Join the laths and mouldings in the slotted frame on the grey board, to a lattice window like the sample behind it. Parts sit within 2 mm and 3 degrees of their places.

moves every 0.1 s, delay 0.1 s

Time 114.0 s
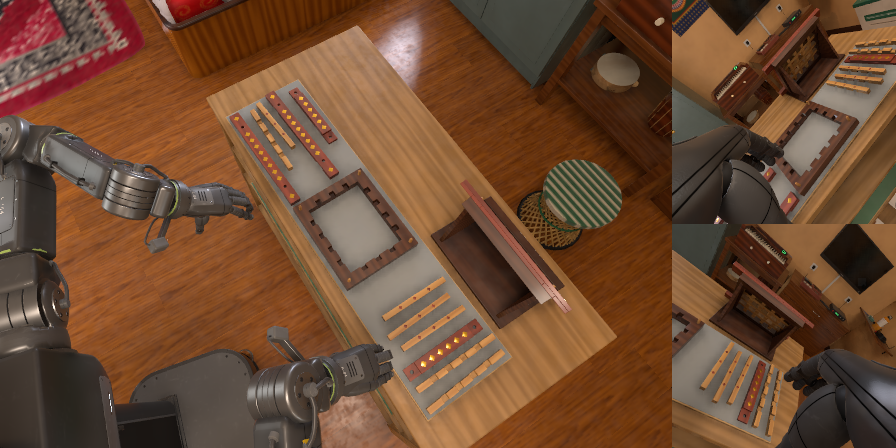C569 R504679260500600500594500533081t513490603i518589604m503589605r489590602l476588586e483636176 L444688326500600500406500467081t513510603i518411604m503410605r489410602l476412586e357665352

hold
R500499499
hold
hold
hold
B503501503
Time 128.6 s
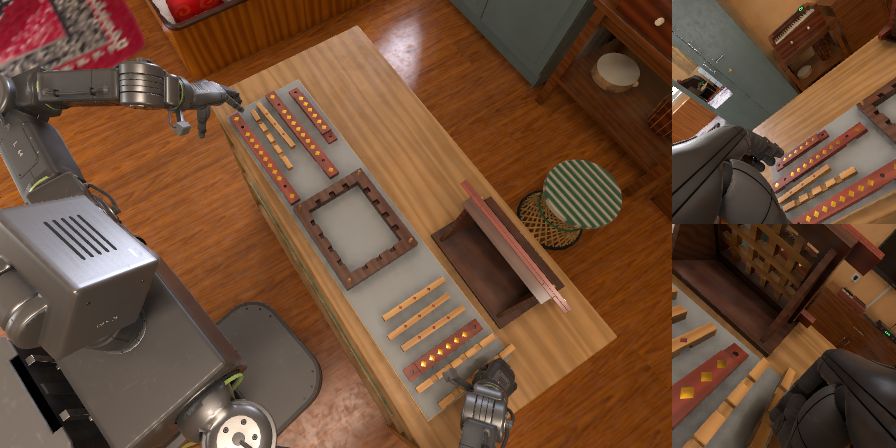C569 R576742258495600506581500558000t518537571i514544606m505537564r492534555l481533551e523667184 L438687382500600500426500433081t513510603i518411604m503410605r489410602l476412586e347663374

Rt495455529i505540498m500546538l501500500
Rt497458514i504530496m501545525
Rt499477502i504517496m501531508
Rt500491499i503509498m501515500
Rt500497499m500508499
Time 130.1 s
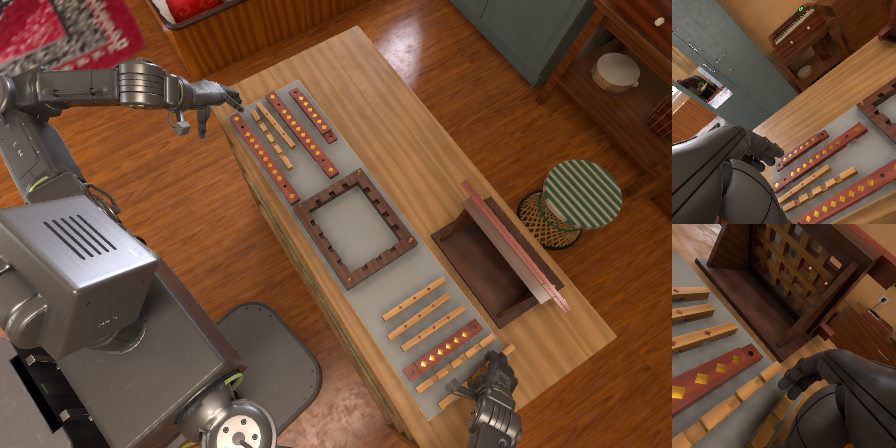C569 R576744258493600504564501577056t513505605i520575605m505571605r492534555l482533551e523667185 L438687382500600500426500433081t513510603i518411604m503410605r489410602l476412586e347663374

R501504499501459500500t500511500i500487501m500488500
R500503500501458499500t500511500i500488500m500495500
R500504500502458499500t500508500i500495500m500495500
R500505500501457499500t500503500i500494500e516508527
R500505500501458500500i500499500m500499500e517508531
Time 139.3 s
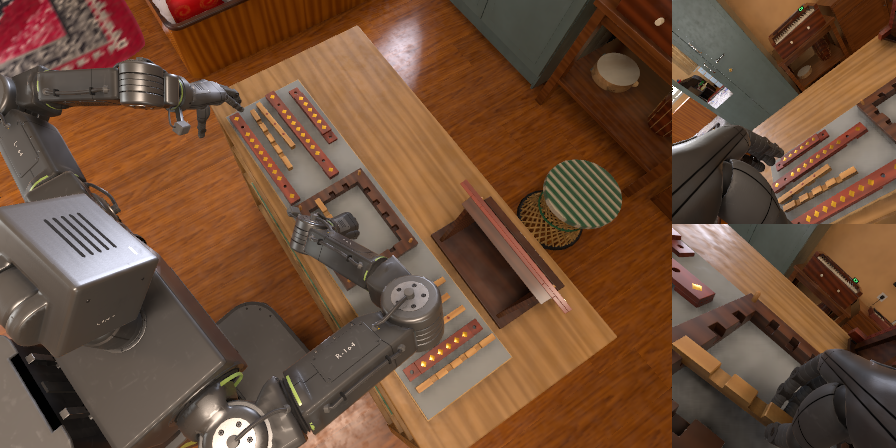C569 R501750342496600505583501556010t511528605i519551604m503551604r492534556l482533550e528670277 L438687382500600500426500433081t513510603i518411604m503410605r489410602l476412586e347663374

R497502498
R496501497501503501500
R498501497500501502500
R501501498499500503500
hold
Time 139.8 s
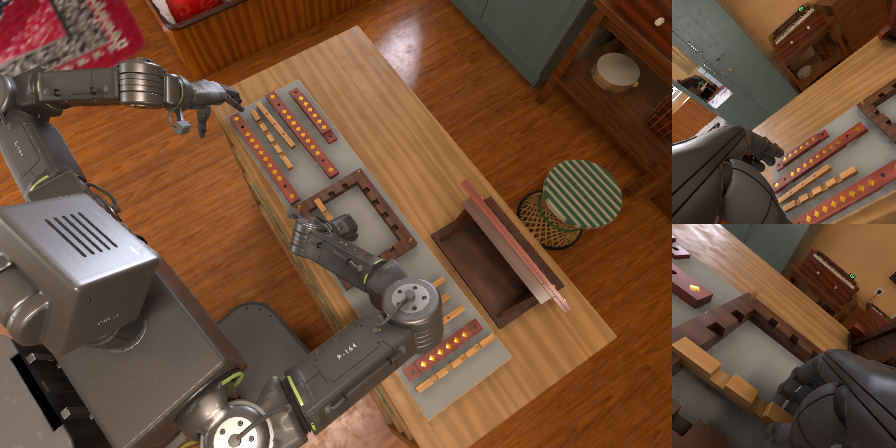C569 R500750342495600508585501553010t510529604i519551604m503552604r492534556l482533550e528672277 L438687383500600500426500433081t513510603i518411604m503410605r489410602l476412586e347664374

hold
hold
hold
R500501498501500500500e499497502
R500502498e499498502
R500503498e500501500
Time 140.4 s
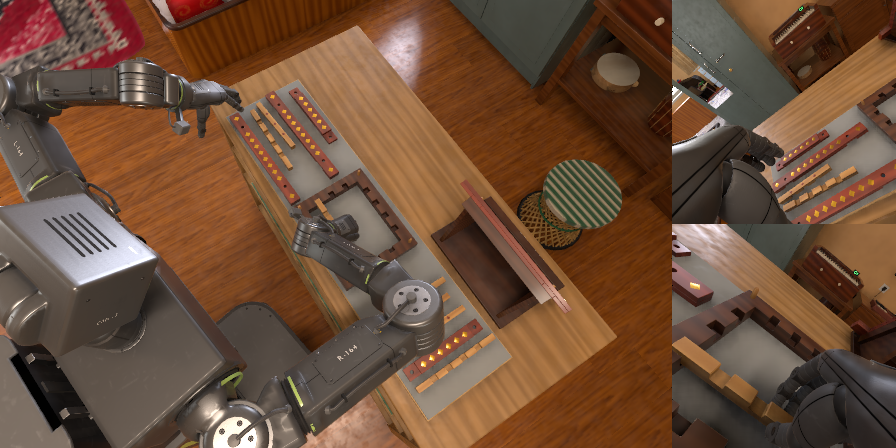C569 R500751342492599507585503553010t511528605i519551604m503551604r492534556l482533550e529671276 L438687383500600500426500433081t513510603i518411604m503410605r489410602l476412586e347663374

R500503498501500500500e500504499
hold
hold
hold
hold
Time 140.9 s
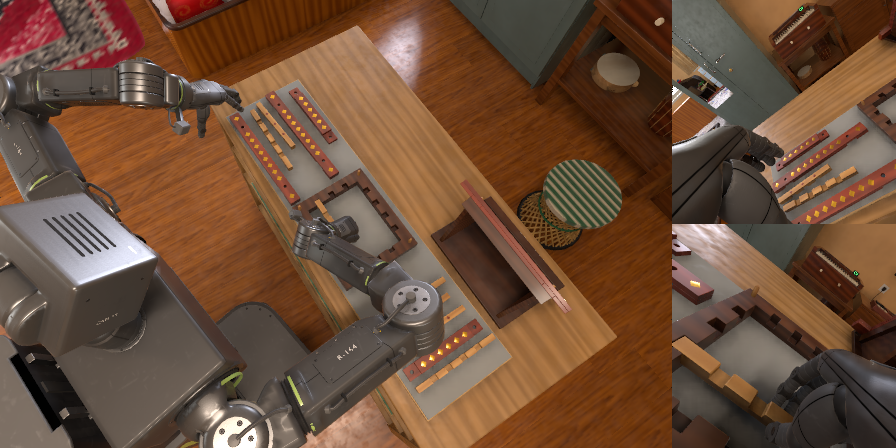C569 R500752342493599508585502553012t511527605i519552604m503552604r492534556l482533550e528672276 L438687383500600500426500433081t513510603i518411604m503410605r489410602l476412586e347663374

Rt500504499i500498499m500498499
R500499498t500499500i500499500m500499500
Ri500501500m500501500
R500498498t500498500i500502500m500502500
R500496498t500498500i500503500m500503500
R501491499t500497500i500503500m500503500
R500483499498500498500t500496500e499481505
R501474497496498496500t501496500m501501501e496467510
R510468485495492494500i501500501m502501501e503458497
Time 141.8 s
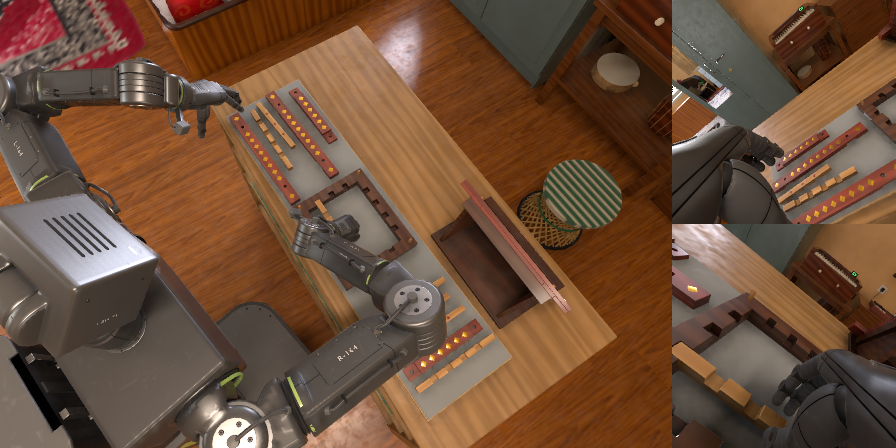C569 R500749341493600507585502553019t511524605i519555604m503556604r492534556l482533550e529670276 L438687382500600500426500433081t513510603i518411604m503410605r489410602l476412586e347663374

R522467471495484493500i501501501
R536478454496475494500t501500500e529472441
R545491444499469496500e536493411
R549499438500466498500e533513387
R551499437502465498500e520520376
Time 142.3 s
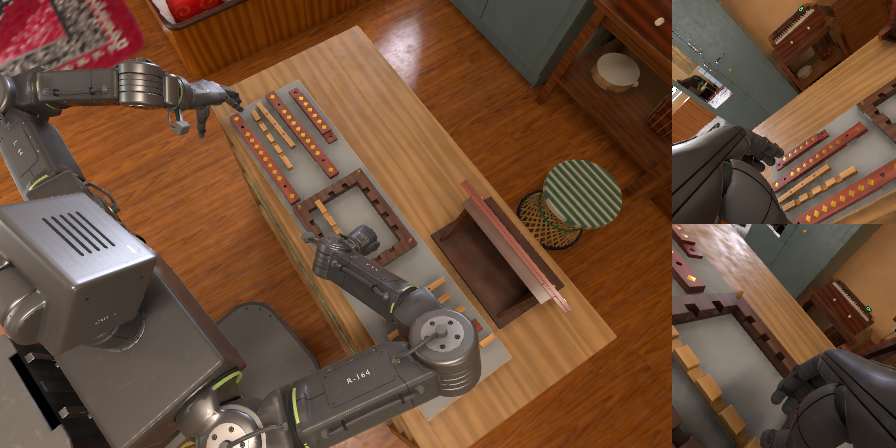C569 R513739327501600502565498576022t512522605i520556605m505556605r492534556l482533550e536656261 L438687383500600500426500433081t513510603i518411604m503410605r489410602l476412586e347663374

R553500435502464498500e503517377
R552499436502465499500e490507391 Le500499501
R546499444502469499500e484499417 Le501498501
R537499455503474500500e485491446 Le501498502
R531501463503478500500e489482470
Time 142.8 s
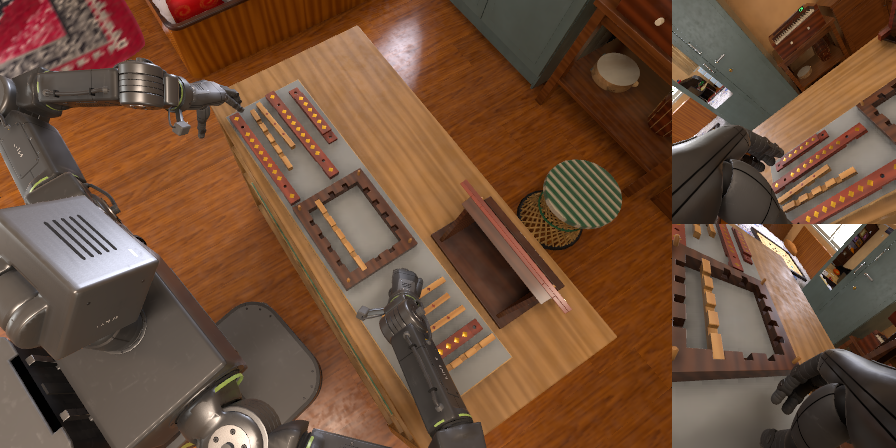C569 R533740301501600504522496598022t512522605i520556605m505556605r492534556l482533550e539661214 L438687382500600500426500433081t513510603i518411604m503410605r489410602l476412586e347664374

R529501467502481500500e492480482
R528500469502483499500e492492482
R526499471501484499500e490511476
R524498472501483500500e489521474
R525499469501481500500
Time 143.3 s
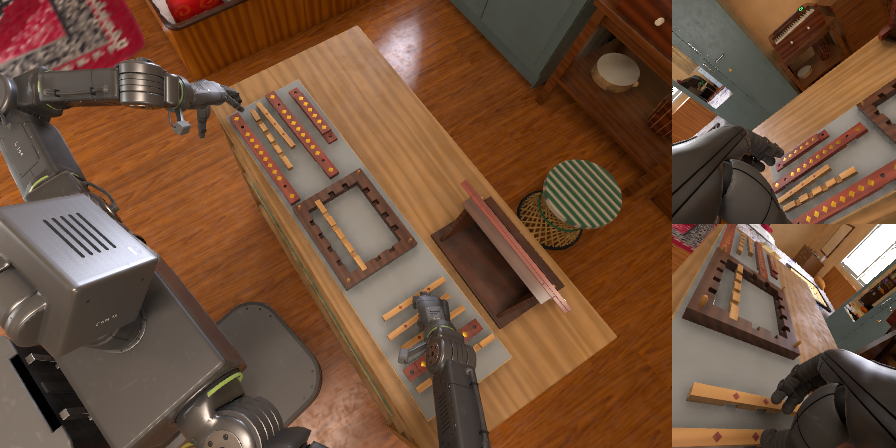C569 R545740288500600506495494600022t512522605i520556605m505556605r492534556l482533550e534658202 L438687382500600500426500433081t513510603i518411604m503410605r489410602l476412586e348664374

R533499458502476500500
R542502448502471501500
R545507445503469503500
R541513452504471506500
R529519468503480507500
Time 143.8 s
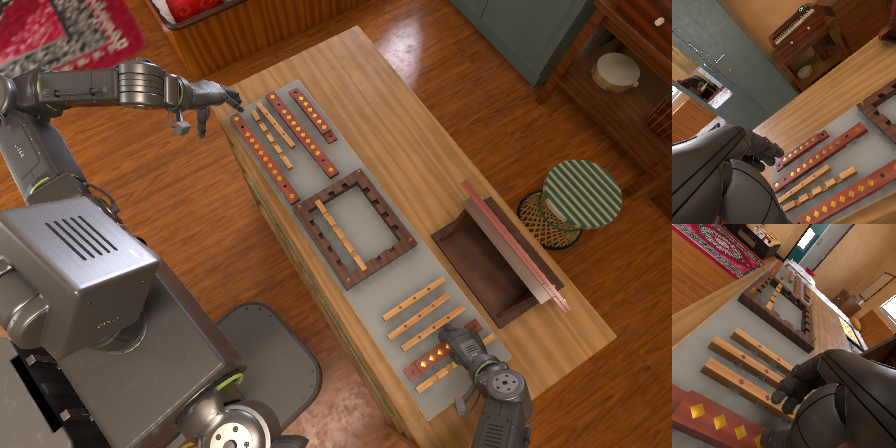C569 R561741269495600508460491591022t512522605i520556605m505556605r492534556l482533550e531666196 L438687382500600500426500433081t513510603i518411604m503410605r489410602l476412586e348664374

R516520484502489507500
R506515494
hold
R500502499499499500500
hold
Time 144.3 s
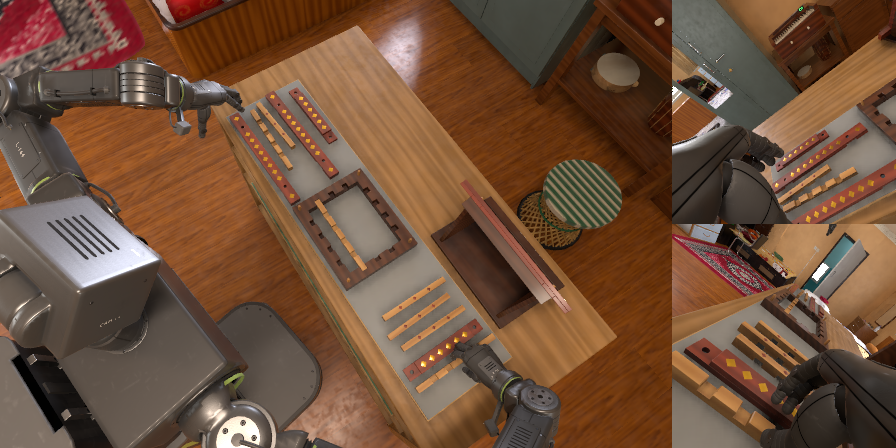C569 R567748263486599510449484585022t512522605i520556605m505556605r492534556l482533550e535671205 L438687382500600500426500433081t513510603i518411604m503410605r489410602l476412586e348664374

hold
R499501500500500499500t500501500
R497506501502500497500t500503500i500499500m500499500e497505496
R496511501504500494500t501510498i499496499m500496499r500500499l501500499e495508492
R496513501503500494500t500503500i500499500m500499500l501500500
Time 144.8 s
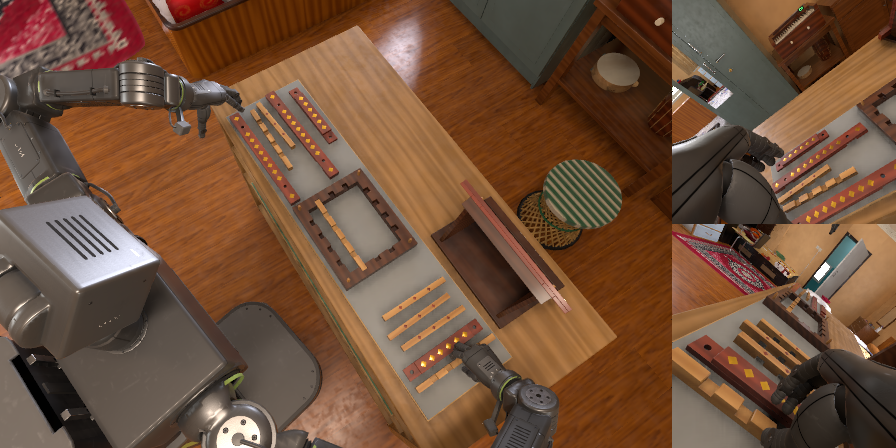C569 R567749264488599510448485584020t512524605i520556605m505556605r492534556l482533550e535671205 L438687382500600500426500433081t513510603i518411604m503410605r489410602l476412586e348664374

R497512500502500496500t501509498i499496499m500496499r500500499l500500499
R498508500t500496501i500500501m501500501r500500501l500500501
Rr500500501
R499501500t499494501
hold
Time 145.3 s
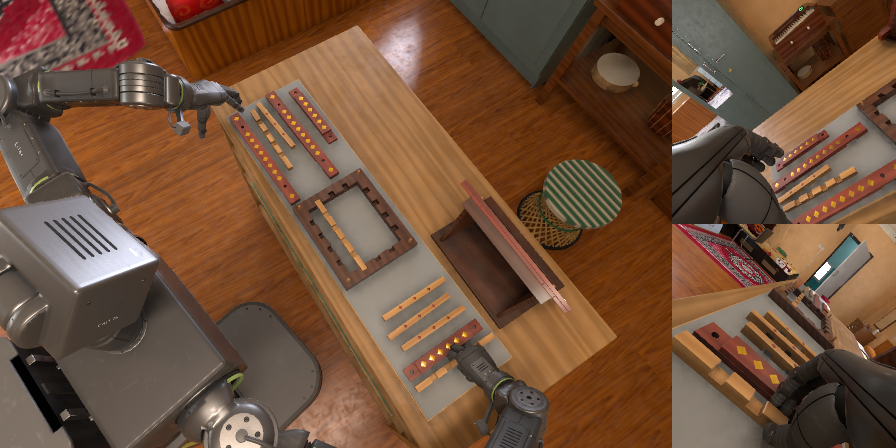C569 R566753264492599512447485584016t513526605i519554606m506554606r492534556l482533550e534674203 L438687382500600500426500433081t513510603i518411604m503410605r489410602l476412586e348664374

Rt500499500
hold
hold
hold
R499499501
hold
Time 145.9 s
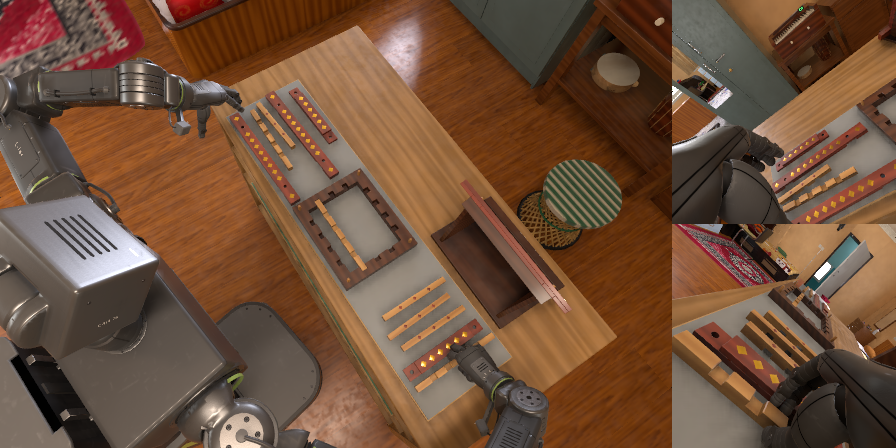C569 R566753264492599512447485584017t513524605i520554606m506554606r492534556l482533550e534674203 L438687382500600500426500433081t513510603i518411604m503410605r489410602l476412586e348664374

hold
hold
Rt500499500i498504500m498504499
hold
Ri498504500m498505500
Ri499504499m498506500
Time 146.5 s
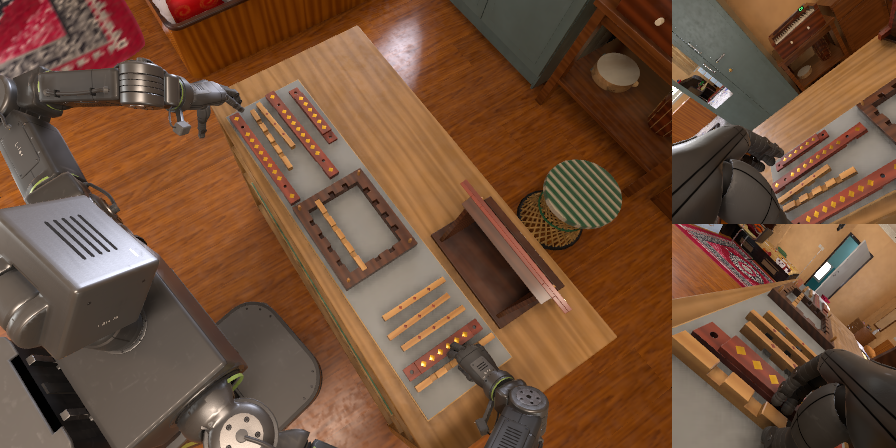C569 R566753264492599512447485584020t512524605i518556606m504556605r492534556l482533550e534674204 L438687382500600500426500433081t513510603i518411604m503410605r489410602l476412586e348664374

Ri500504499m498506500
Ri500504500m498506501
Ri500502500m499507501
Rm501504501
Rm502500501
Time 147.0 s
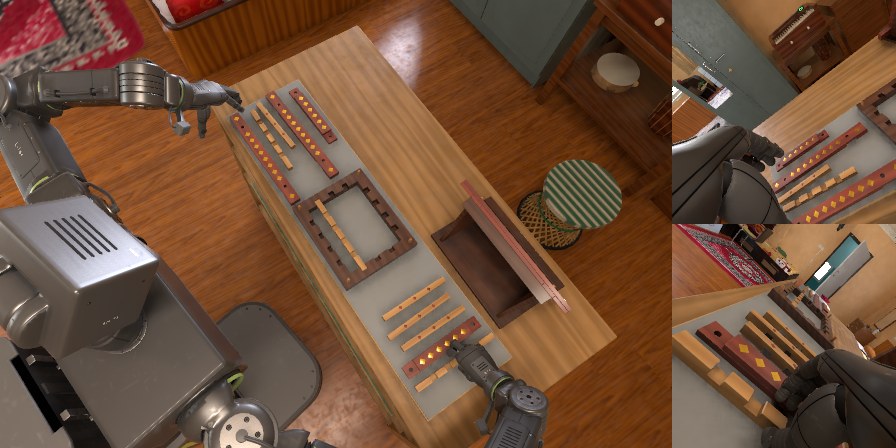C569 R566753264492599512447485584027t512523605i517562605m502563605r492534556l482533550e534674204 L438687382500600500426500433081t513510603i518411604m503410605r489410602l476412586e348664374

Rm502496500
hold
Rm500497499
hold
hold
R498499498t500501500i503497500m502495500
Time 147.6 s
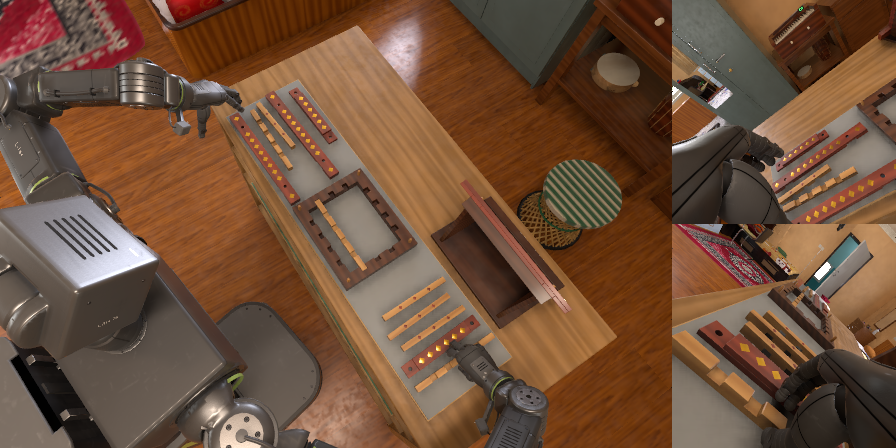C569 R566753264492599512447485584026t512523605i517561605m504561605r492534556l482533550e534674204 L438687382500600500426500433081t513510603i518411604m503410605r489410602l476412586e348664374

R498499496
R499501496499500502500i502497500
R500503498498500504500t500501500i500496500m500497500
R500505500497500505500i500496500
R500505500497500504500i500496500m500498500e502510508
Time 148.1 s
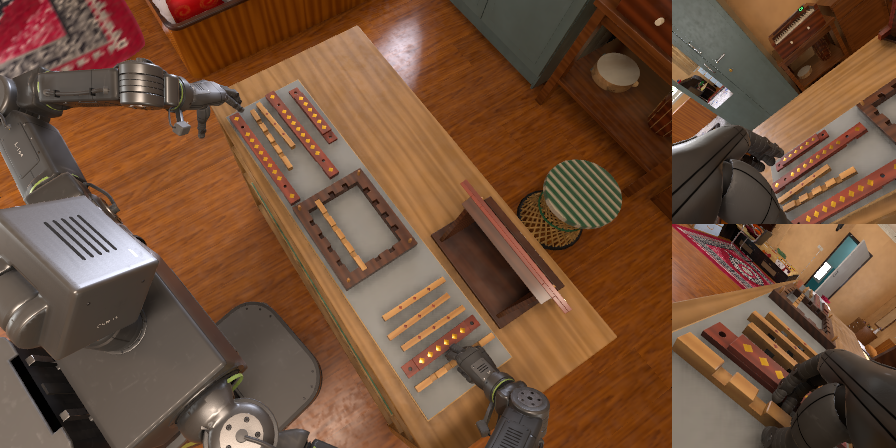C569 R566753263490599511448485584020t513524605i520557605m505556605r492534556l482533550e534674204 L438687382500600500426500433081t513510603i518411604m503410605r489410602l476412586e348664374

Rt500504499i500499500m500498499r500500499e500506504
Rt501509498i500498500m500496499r500500497l500500498
Rt500499500i500499500m500499500r500500499l500501500
Rr500500501l500500501
Rm500501500l500500501
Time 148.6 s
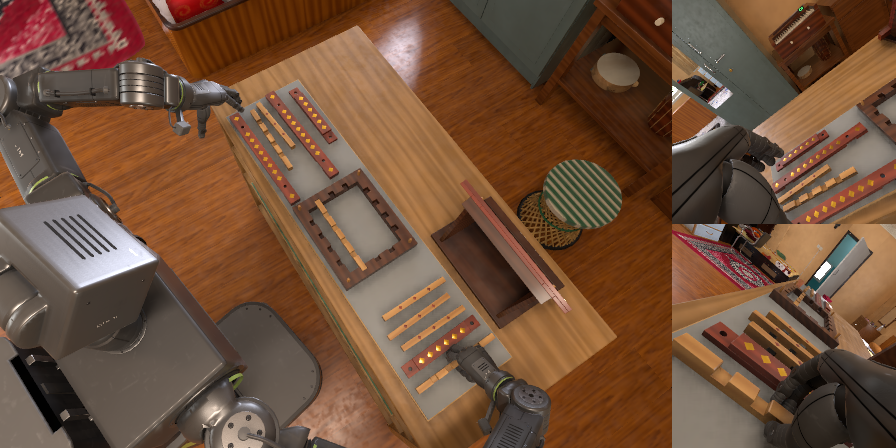C569 R566755263487599509448485584013t513528604i520554605m505553605r492534554l482533549e535676206 L438687382500600500426500433081t513510603i518411604m503410605r489410602l476412586e348664374

Rt500496501r500500501
Rt500498500i499496499m499496498
Rt500503501
Rt500504500i499496499
Ri499496499m499496498
hold
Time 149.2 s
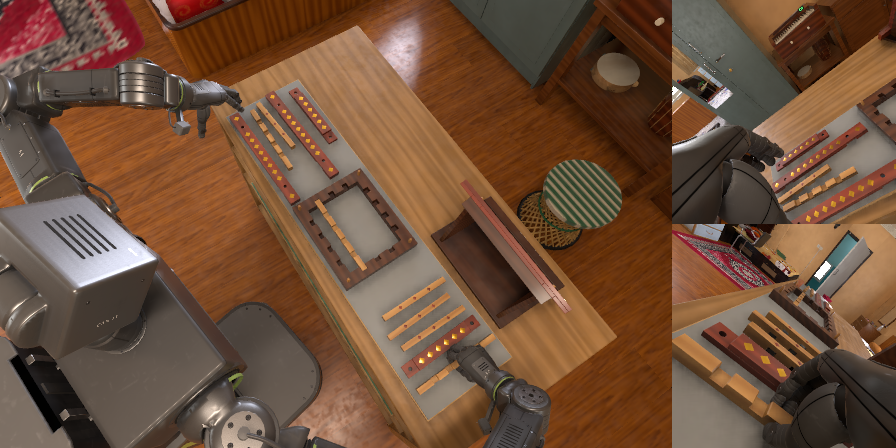C569 R566754263487599509448486584012t513527605i519551604m505551604r492534556l482533550e535676206 L438687382500600500426500433081t513510603i518411604m503410605r489410602l476412586e348664374

hold
hold
hold
hold
hold
R499489500499500498500
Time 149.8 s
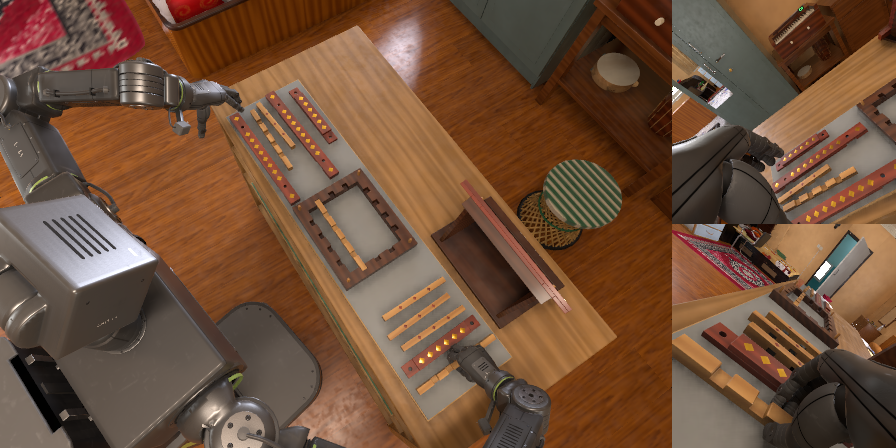C569 R566754263487599509448486584011t513527605i519550604m504551603r492534556l482533550e535676206 L438687382500600500426500433081t513510603i518411604m503410605r489410602l476412586e348664374

R498476502497501495500
R493458510494504491500
R485448520493509490500m500498499
R474455537493518492500
R464471553495527495500
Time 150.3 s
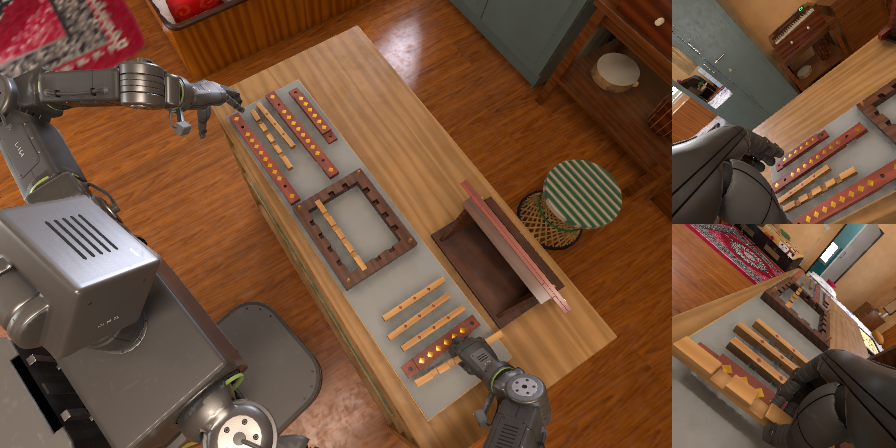C569 R563741267497600502453496588011t513526605i518550604m504550603r492534556l482533550e533670199 L438687382500600500426500433081t513510603i518411604m503410605r489410602l476412586e348664374

R458487565498534498500
R455495569500536499500e511491519
R454498569502536500500e515492531
R454499568502534500500
R454499567502534500500e517514549
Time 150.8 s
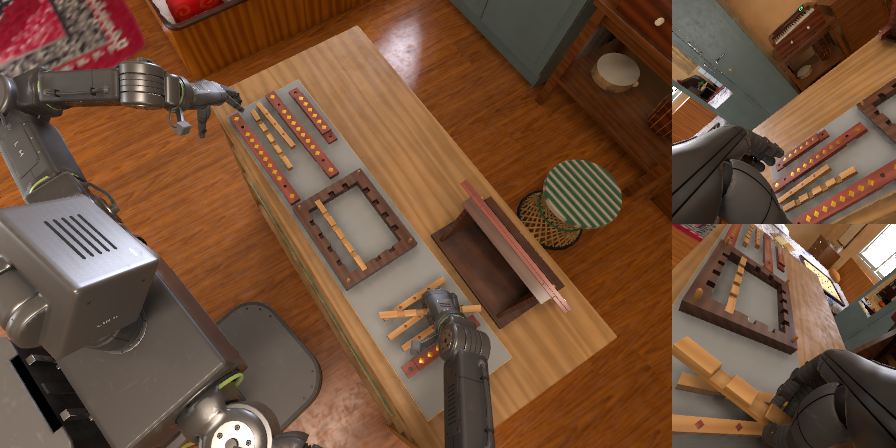C569 R547737293500600498499502600011t513526605i518550604m504550603r492534556l482533550e534665202 L438687382500600500426500433081t513510603i518411604m503410605r489410602l476412586e348664374

R455500569502535500500e517520562
R454499570503538499500e513527575
R452497570503539499500e508524587
R449497570502539499500e499520600
R447499570502538499500e488510610
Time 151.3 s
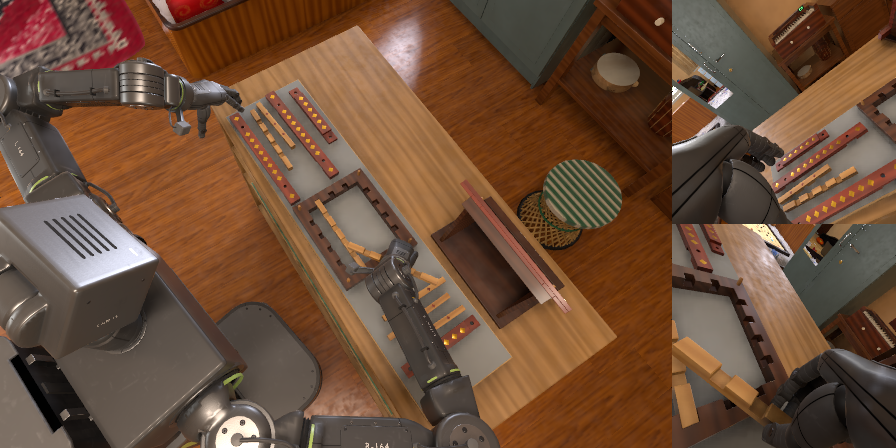C569 R528736322499600499548501588011t513526605i518550604m504550603r492534556l482533550e541672228 L438687382500600500426500433081t513510603i518411604m503410605r489410602l476412586e348664374

R450504565501536499500e477499610
R456508558500533498500e466488605
R468514542499525498500e466488581
R480520525498515498500e472491555
R490517510499507498500e483496529
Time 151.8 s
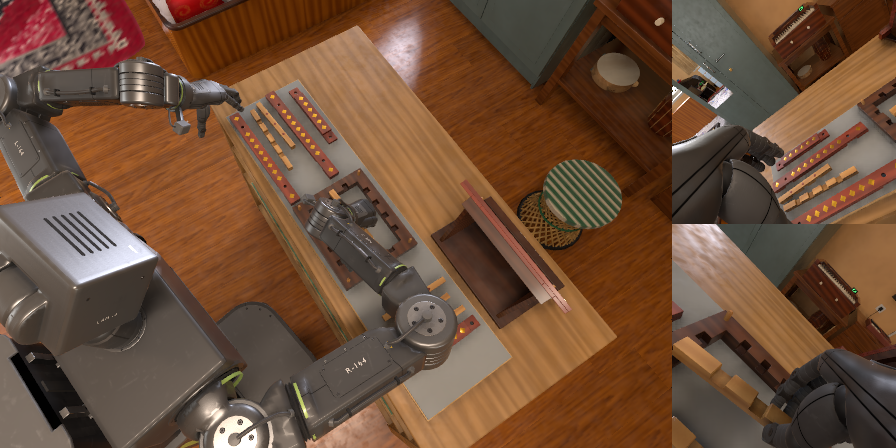C569 R510740346500600499582500557011t513526605i518550604m504550603r492534556l482533550e532671270 L438687383500600500426500433081t513510603i518411604m503410605r489410602l476412586e348664374

R497510502
hold
hold
hold
R503503499503499501500e502500497
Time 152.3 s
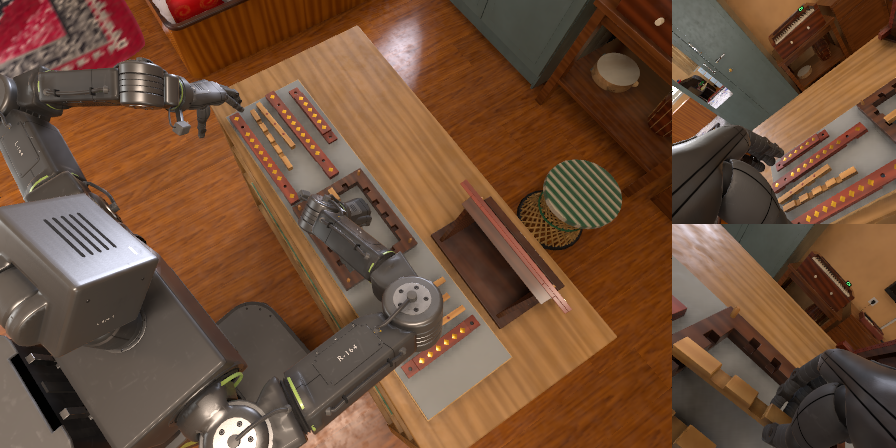C569 R508743348502600498584500554011t513526605i518550604m504550603r492534556l482533550e528670277 L438687382500600500426500433081t513510603i518411604m503410605r489410602l476412586e348664374

R505507498506497503500e506499491
R505508497e505497493
R503508497e501497499
R500505498
R498504498
